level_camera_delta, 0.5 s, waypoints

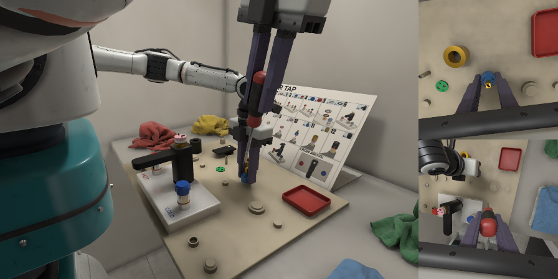R 85 80 389, -11 98 18, 52 21 -83, 29. L 105 339 565, 0 100 0, 53 0 -85, 32. Base. Camera 382, -1 36 93, 100 2 0

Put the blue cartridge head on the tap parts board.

R500499500500500500472 L500507500500500500469 B500500500
